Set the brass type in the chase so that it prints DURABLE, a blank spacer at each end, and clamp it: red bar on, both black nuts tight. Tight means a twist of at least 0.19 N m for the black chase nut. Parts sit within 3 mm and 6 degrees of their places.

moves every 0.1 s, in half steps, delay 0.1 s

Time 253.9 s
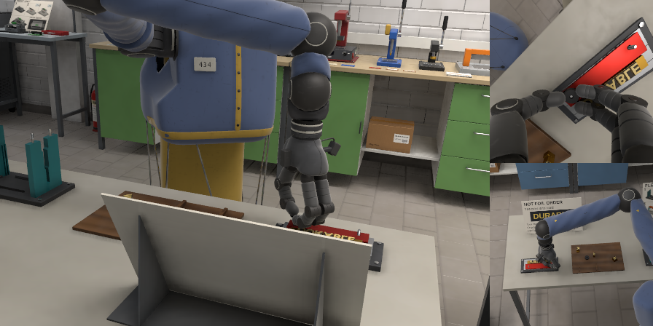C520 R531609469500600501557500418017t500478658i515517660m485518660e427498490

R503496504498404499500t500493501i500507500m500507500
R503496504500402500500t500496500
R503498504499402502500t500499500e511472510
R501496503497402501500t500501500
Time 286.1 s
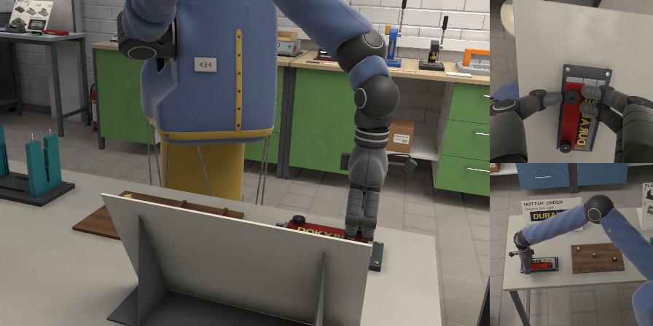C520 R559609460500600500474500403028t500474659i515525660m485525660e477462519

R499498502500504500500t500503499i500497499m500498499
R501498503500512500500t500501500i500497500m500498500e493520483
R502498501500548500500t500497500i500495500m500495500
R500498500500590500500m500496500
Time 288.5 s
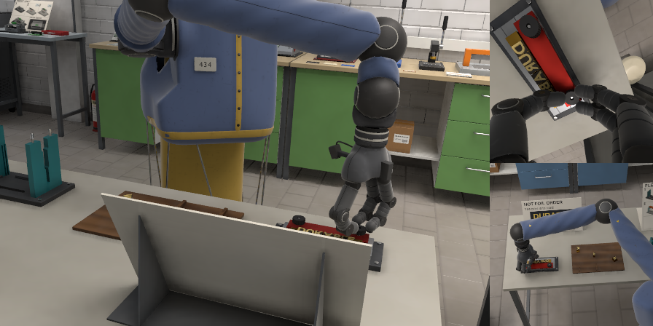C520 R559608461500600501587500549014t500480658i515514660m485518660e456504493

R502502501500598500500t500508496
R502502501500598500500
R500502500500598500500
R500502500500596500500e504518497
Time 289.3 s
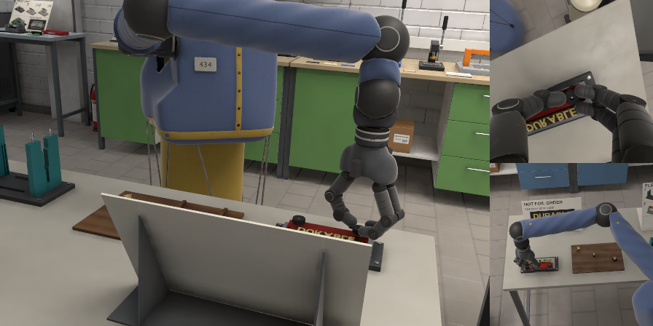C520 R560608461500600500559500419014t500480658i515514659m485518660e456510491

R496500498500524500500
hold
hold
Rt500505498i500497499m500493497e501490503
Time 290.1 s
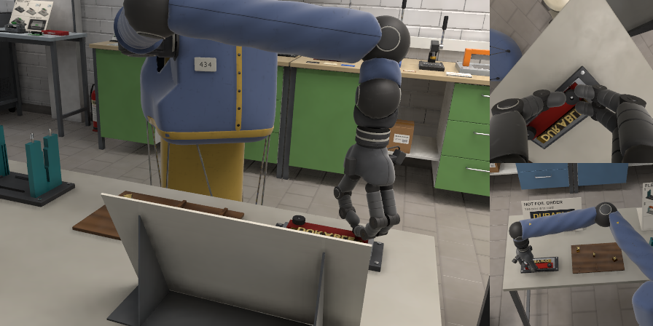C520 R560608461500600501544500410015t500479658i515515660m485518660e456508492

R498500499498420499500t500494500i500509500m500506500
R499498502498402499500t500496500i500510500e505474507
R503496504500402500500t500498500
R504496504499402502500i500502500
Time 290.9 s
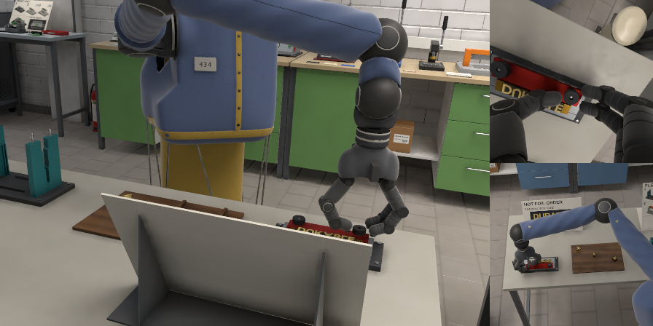C520 R560609461500600501598500522029t500474658i515525659m485525660e459496496

R501494503498398499500
R501496503498398499500e514466516
R501498503500398500500
R503498504500398500500
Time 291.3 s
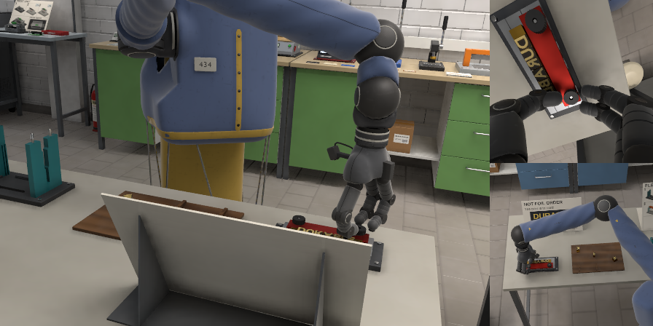C520 R560609461500600500555500584028t500474658i515524660m485525660e462487499

R501498503500396500500
R501496503498394499500e522462524
R501496503498392499500
R501496503498394499500
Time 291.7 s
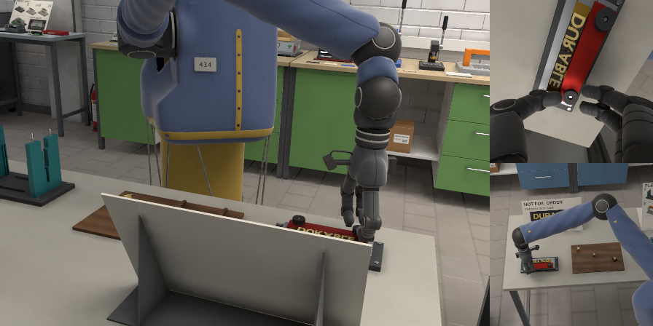C520 R560609461500600500478500598028t500474658i515524660m485525660e465478505

R501496503500392500500
R501498503500390500500e533464532
R502496501498388499500
R501496503498388499500
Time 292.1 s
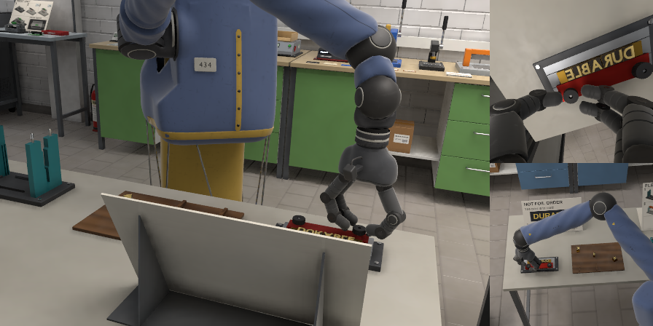C520 R559609461500600500413500550028t500474658i515524660m485525660e471469512

R501498503498388499500
R501498503498386499500
R501498503500392500500
R502496501500400500500e520494514
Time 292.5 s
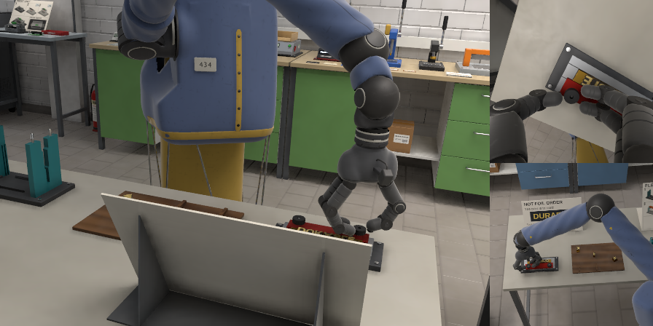C520 R559609461500600500406500467028t500474658i515524660m485525660e478462519

R502496501500404500500e506504501
R500498500498406499500e501508494
R501498503498406499500e501510494
R501496503500428500500e503510495
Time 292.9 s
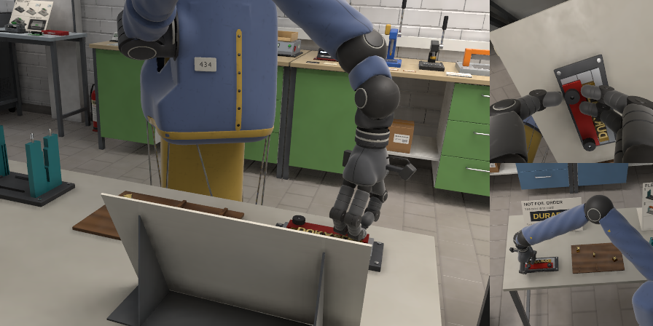C520 R559609460500600500452500412028t500474658i515524660m485525660e478462520

R501496503500466500500
R501498503
hold
hold
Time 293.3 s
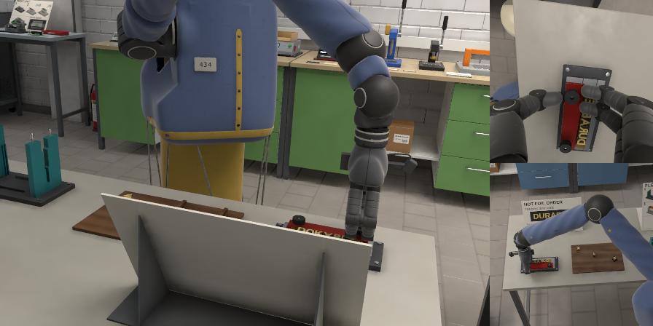C520 R559609460501600500474500403028t500474658i515524660m485525660e478462520

hold
hold
R503498504
hold
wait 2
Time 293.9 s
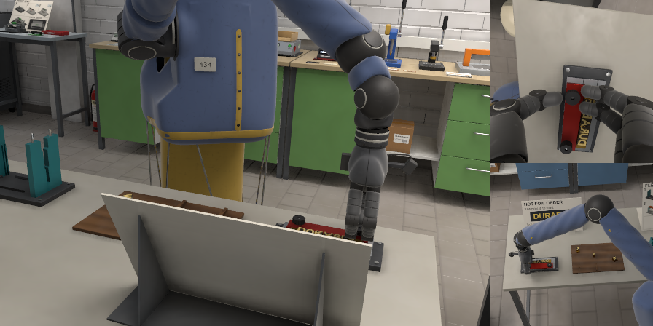C520 R560609461501600500474500403028t500474658i515524660m485525660e478462520

Rt500508501i500495500m500491500e500514491
R501498503500502500500t500510501m500489500e494516486
R499498502t500505500i500495500m500494500e493518483
R500496500500510500500t500497499i500495499m500500499e493518483
R500498500500550500500i500495500e485530472
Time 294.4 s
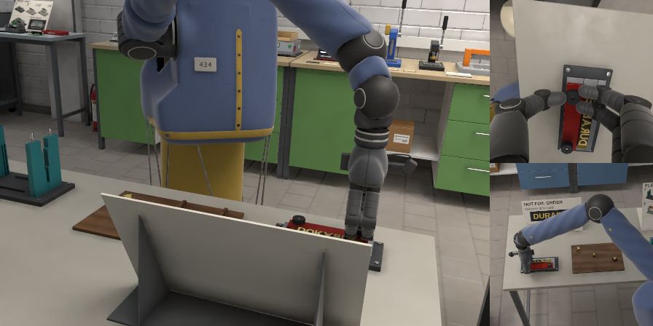C520 R560609461501600500472500404017t500480660i515519660m485519661e476464517

R501498503500592500500t500502498i500498499m500496498
R500500504500610500500t500508496i500496497m500492497
R498500504502612501500t500513494i500493495m500488495
R499498506502612501500t500512494i500492495m500487494
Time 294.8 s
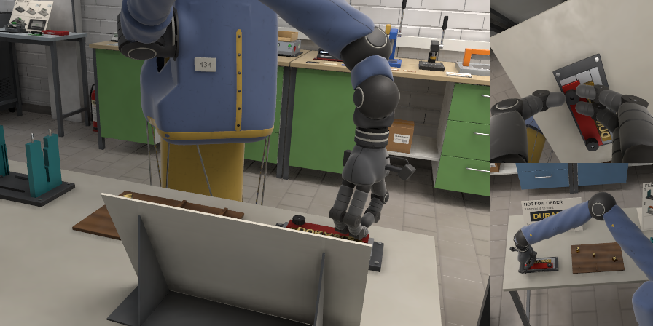C520 R560609460501600500419500442015t500480658i515516660m485518660e469471510

R499498506501610503500t500512494i500491495
R499498506500608500500t500513494m500486494
R499500506500608500500m500487494
R499500506500608500500t500512494
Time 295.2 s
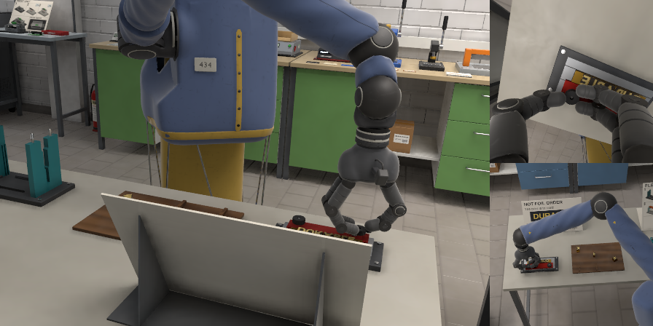C520 R560609460501600500402501520015t500480658i515516660m485517661e463480503

R501500507502608501500e495546478
R501500507502600501500t500511494i500493496m500488494
R501500507500588500500e500534487
R501500507500584500500m500489494e502524492
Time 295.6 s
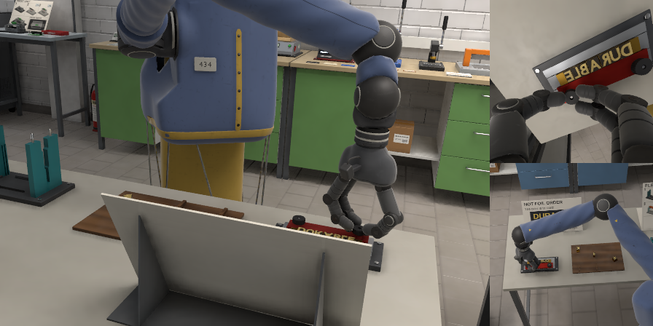C520 R559609460500600500444500583015t500479658i515516660m485517661e460488499

R501500507502588501500i500494497
R502500505502598501500
R502500505500602500500
R502500505500602500500t500511495
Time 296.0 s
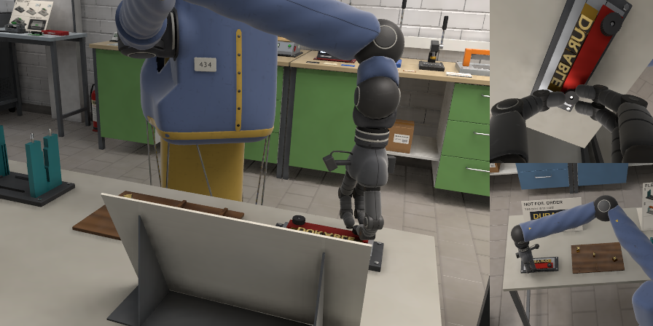C520 R559609460500600500511500599015t500479658i515516660m485517661e458495496

R502500505500600500500e499538488
R502500505500600500500
R503500504502600501500t500510495i500495497
R503500504502600501500
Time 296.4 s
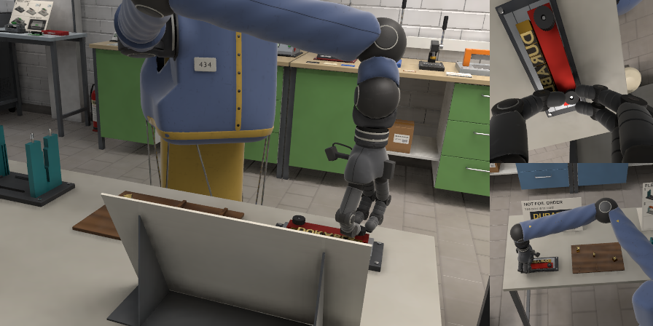C520 R559608461500600500576500565014t500480658i515515660m485517661e457502493

R503500504500598500500e502536492
R503500504500598500500
R502500501500598500500e503530495
R502500501500598500500
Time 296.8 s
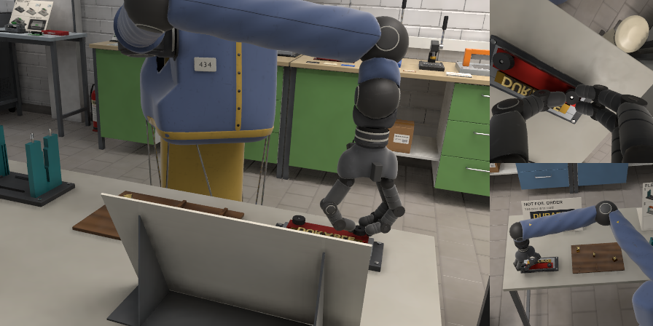C520 R560608461500600500600500496014t500480658i515515660m485518661e456508492

R502500501500596500500e502522496
R500500500500594500500e503510499
R500500500500594500500e504506500
R500500500500592500500e504506500
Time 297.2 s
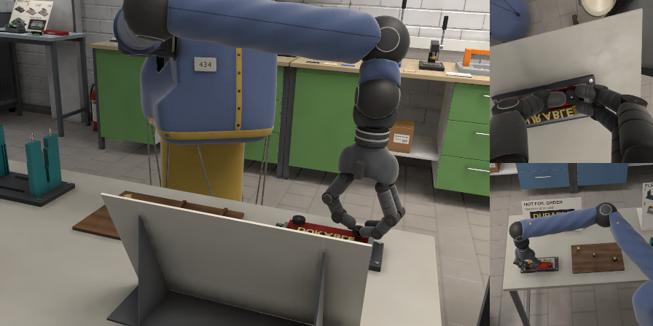C520 R560608461500600500572500431014t500480658i515516660m485518661e456510491

R500500500500562500500
R499500502500524500500i500496498m500488493
hold
hold
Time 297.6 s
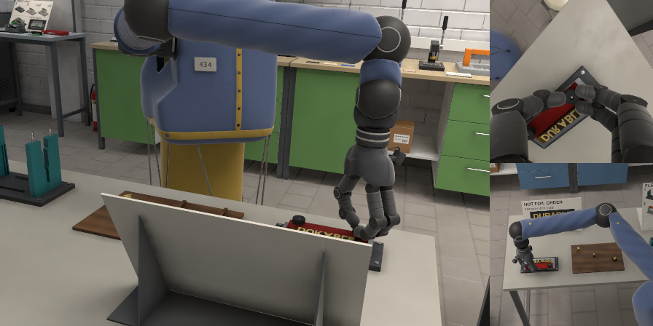C520 R560608461500600500542500409014t500480658i515516660m485518661e456511491

Rt500506497i500497499m500493496e505492503
Rt500501500i500499500m500499500
R499498502500496500500t500499500i500501500m500501500e505494503
R498500499500488500500t500497500i500503500m500503500e501494503
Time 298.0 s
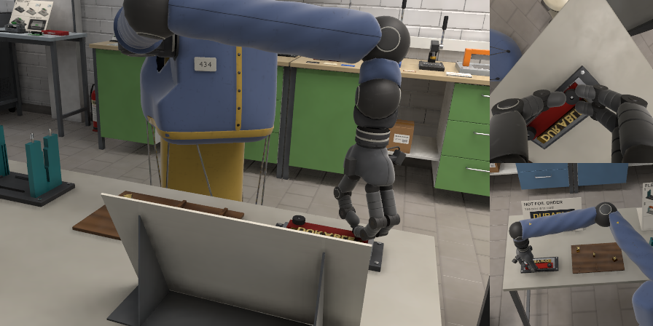C520 R560608461500600500542500409015t500480658i515516660m485518661e456509492

R500500500498456499500t500496500i500504500m500504500
R499498502498420499500t500494500i500508500m500507500
R501496503500404500500t500495500m500505499e512476508
R503496504500400500500t500498500
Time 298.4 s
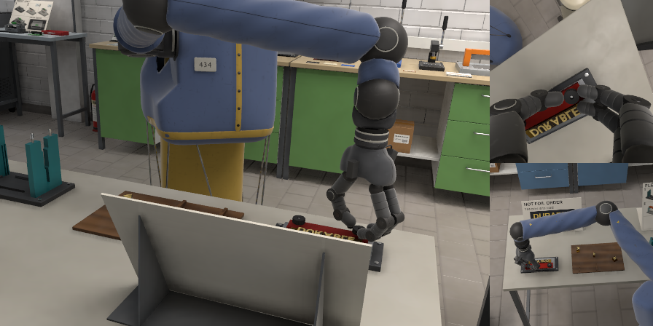C520 R559609460501600500575500434026t500474658i515521660m485523661e456505493

R503496504499400502500
R503498504499400502500t500501500e512472512
R503498504500400500500
R501496503500400500500e509468513
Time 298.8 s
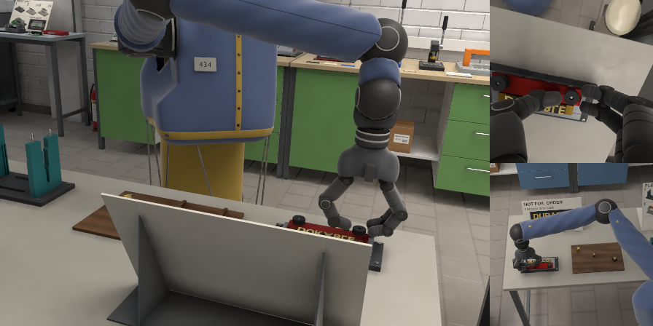C520 R560609461500600500600500503029t500473658i515524660m485525660e458498495

R501496503500400500500
R501496503498398499500
R503498504498398499500e516466517
R501498503500398500500
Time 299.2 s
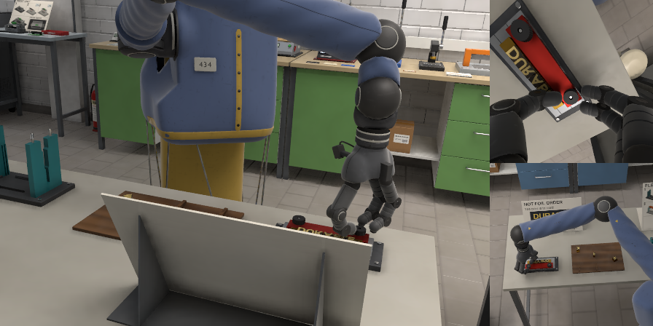C520 R560609461500600500570500572029t500474658i515524660m485525660e461489498

R503496504500396500500
R501496503500396500500m500499500
R501496503498394499500e522462524
R501498503498394499500
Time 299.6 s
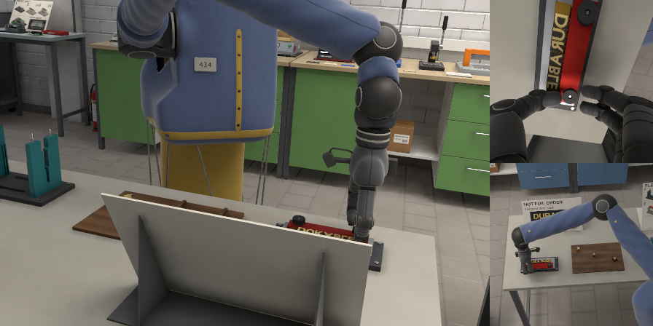C520 R560609461500600501498499600028t500474658i515524660m485525660e464481503

R501496503498394499500
R501496503498392499500
R501498503500388500500e531464531
R501496503500388500500
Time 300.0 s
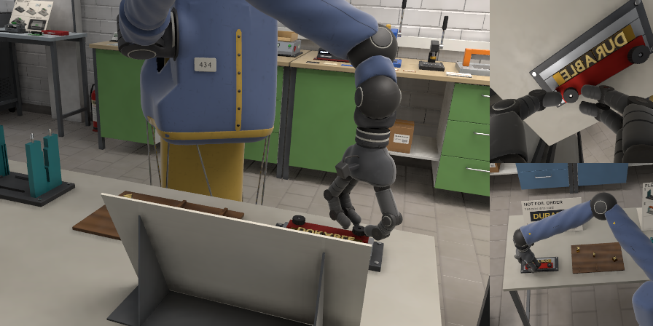C520 R560609461500600500426500567028t500474658i515524660m485524660e469472510

R501496503498386499500
R501498503498386499500
R502498501498388499500
R501498503500390500500
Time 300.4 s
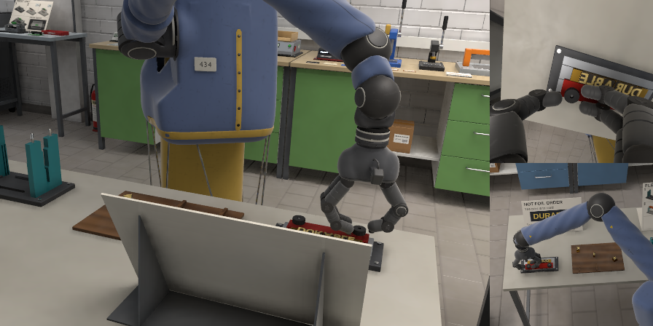C520 R560609461500600500401500488028t500474658i515524660m485524660e476464517

R501496503500398500500e521492517
R501496503498404499500e506504501
R500498500498406499500e501508494
R500498500500406500500e501510494
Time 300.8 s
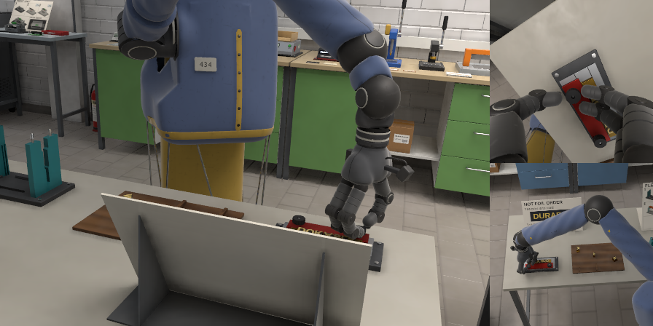C520 R560609461500600500437500422028t500474658i515524660m485524660e478462520

R501498503500428500500e503510495
R501498503500466500500
hold
hold
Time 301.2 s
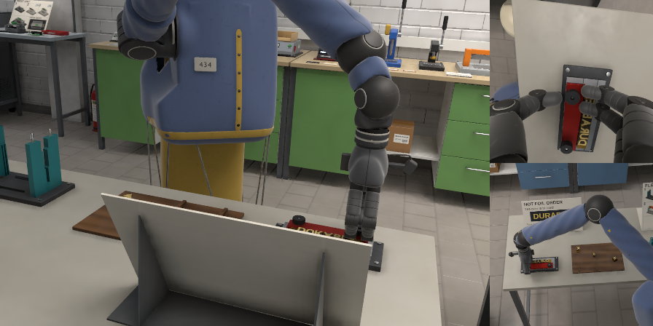C520 R559609460500600500475500403028t500474658i515524660m485524660e478462520

hold
Rt500508501i500492501m500495500e498514490
R501498503500502500500t500511501i500490501
R499498502500504500500t500506500i500495500m500495500e493518483
R501496503500512500500t500497499i500495499m500495499e490520479
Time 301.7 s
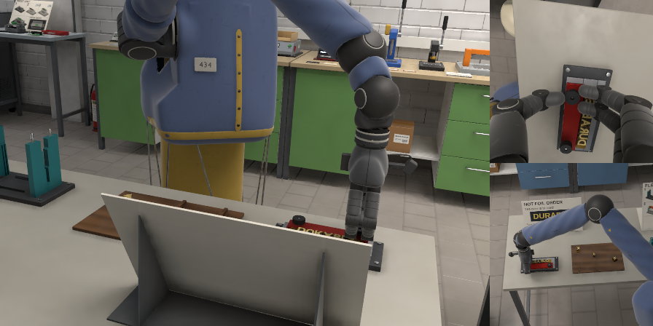C520 R560609461500600500473500404016t500480660i515518661m485520660e477463518

R500498500500550500500i500499499m500495500
R499500502500590500500t500502498i500497499m500498499
R498500504500610500500t500508496i500494497m500495497
R500498504500614500500t500513494i500491495m500492495
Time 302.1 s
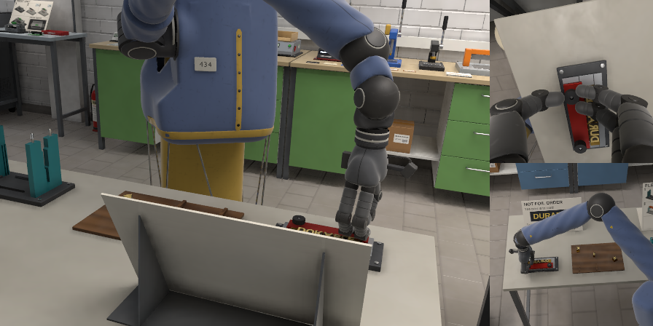C520 R560609460501600500433501426015t500479658i515516660m485517660e470469512

R500498504501610503500i500490494
R500498504502608501500t500512494i500489494m500491495
R500498504500608500500m500491496
R498498504500608500500t500511495i500489495m500492496
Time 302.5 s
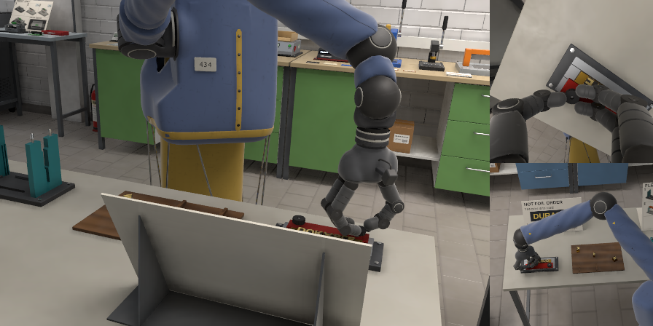C520 R560609460501600500400501500013t500481658i515516660m485516659e465478505

R499500506502606501500t500510495
R499500506502606501500i500491495m500493496
R499500506502602501500t500509495e496544480
R499500506502590501500t500509496i500492495m500494497e501530489
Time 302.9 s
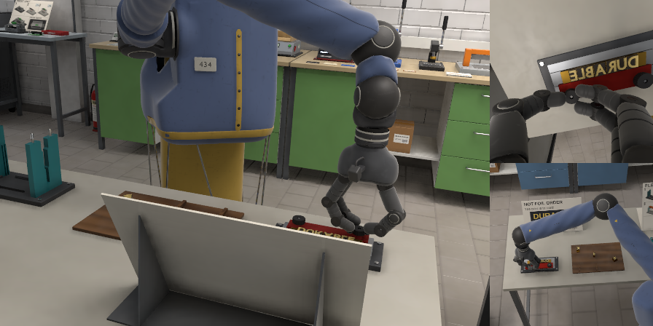C520 R560609460500600500431500572013t500480658i515515661m485516660e461487499

R500500504500584500500m500495497
R502500505500590500500t500509496e502534487
R500500504502596501500i500493496
R502500505502600501500
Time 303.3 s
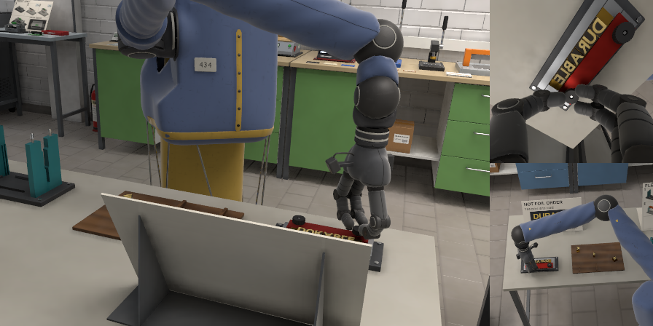C520 R560608460500600500491500600013t500480658i515515660m485516660e459492497

R502500505500602500500t500508496
R500500504500602500500e497540487
R500500504500600500500
R502500505500598500500
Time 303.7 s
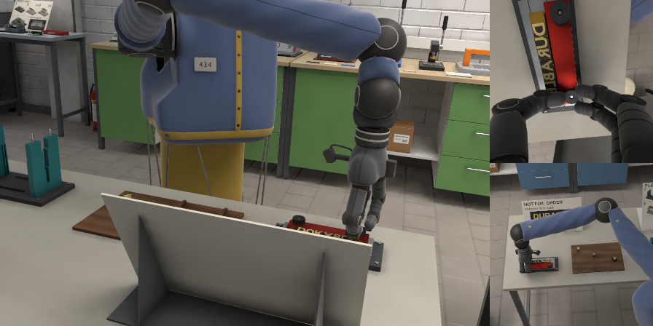C520 R560608460500600500563500578013t500480658i515515660m485516660e458500494

R502500505500598500500e500536491
R501500503500598500500
R501500503501598498500
R501500503501600498500e502534492
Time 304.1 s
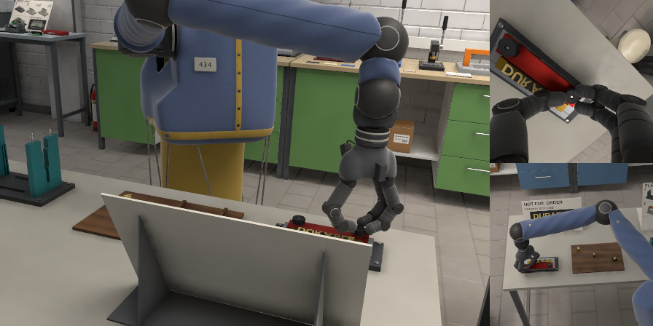C520 R560608460500600500599500515013t500481658i515515660m485516660e456507492

R501500503500598500500
R501500503500596500500e508520497
R501500503500594500500e503512499
R502500501500594500500e504508500
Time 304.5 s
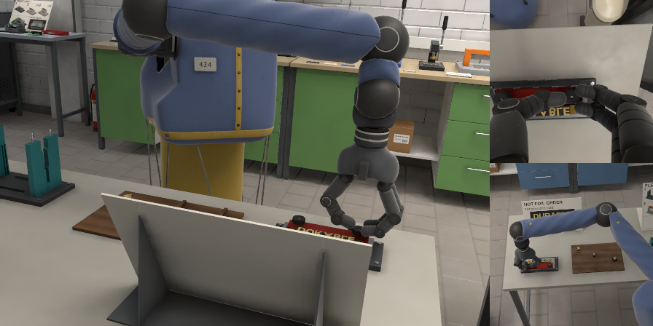C520 R560609461500600500583500445013t500481658i515515660m485516660e456510491

R500500500500592500500e504506500
R500500500500564500500
R500500500500526500500
hold
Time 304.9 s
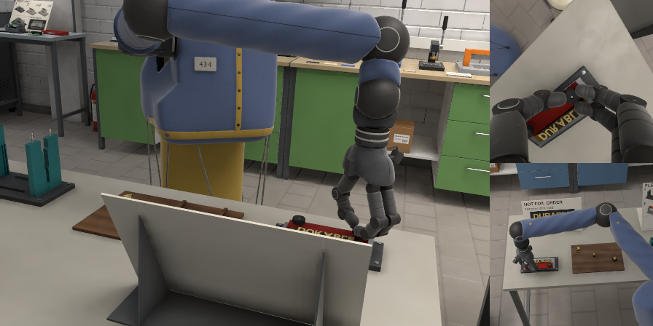C520 R560609461500600500542500409013t500481658i515515660m485516660e456511491

hold
R499500502500498500500t500505498i500495497m500497498e505494503
R499498502500496500500t500501500i500499500m500499500e504484504
Rt500499500i500501500m500501500e507490504
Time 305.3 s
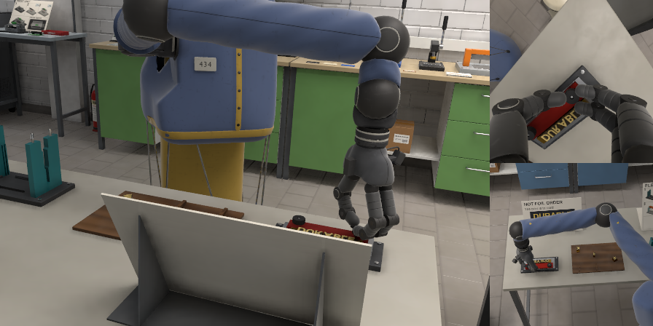C520 R560609461500600500542500409013t500481658i515516660m485516660e456509491

R502498501500490500500t500497500i500503500m500503500
R502498501500456500500t500495500i500504500m500504500
R501498503498420499500t500493500i500508500m500507500
R502498505498404499500t500495500e507472508
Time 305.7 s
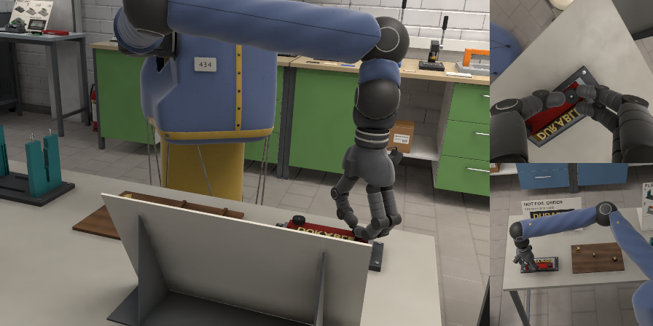C520 R560609460500600500562500421020t500477658i515519661m485519660e456506492

R503498504500400500500t500498500
R503496504499402502500
R503498504500402500500
R503496504500400500500e512470512
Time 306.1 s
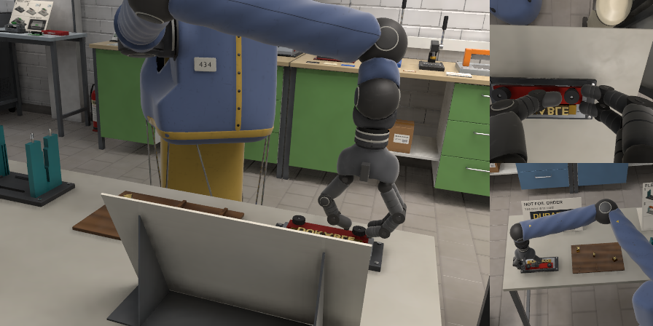C520 R560609461500600500599500484029t500473658i515525661m485524660e458500494

R499496502500400500500
R501496503500400500500
R501498503500396500500e513468515
R501498503498396499500
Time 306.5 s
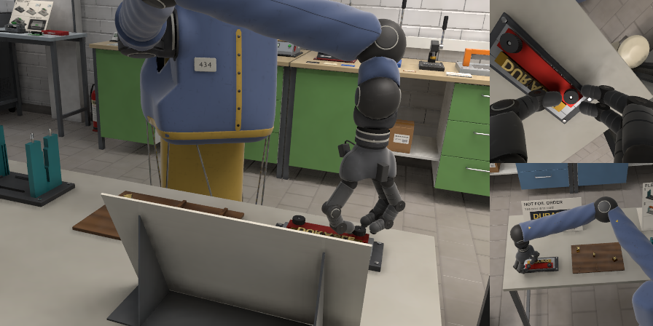C520 R560609461500600501582500557029t500473658i515525661m485524660e460492497

R503496504498398499500
R501496503500398500500e522466520
R501496503500396500500
R501496503498394499500
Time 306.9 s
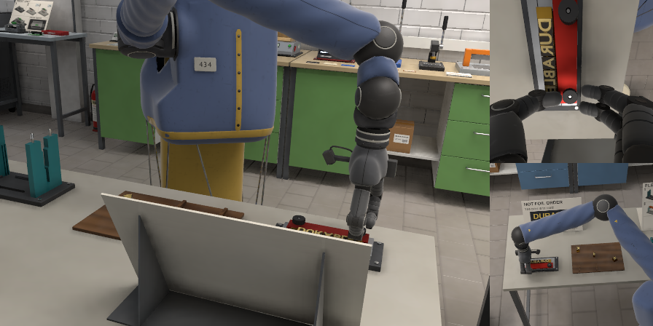C520 R560609461500600501519499598029t500473658i515525661m485524660e463483502

R501498503498392499500e523464525
R501496503498392499500
R501496503498392499500
R501498503498390499500
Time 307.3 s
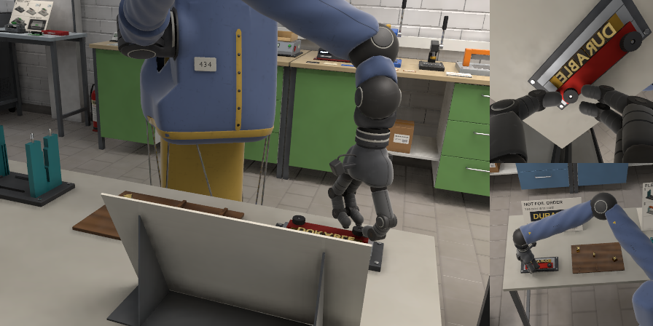C520 R560609461500600500441500581029t500473658i515525661m485524660e468474508

R501498503500390500500e532466534
R501498503500388500500
R502496501498388499500
R501496503498388499500
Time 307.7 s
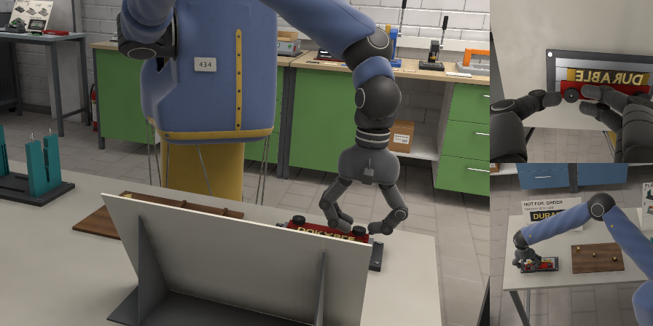C520 R560609461500600500400500509029t500473658i515525661m485524660e474466516

R501498503498390499500
R501496503500398500500e520494514
R502496501500404500500e505506498
R500498500498406499500e501510494
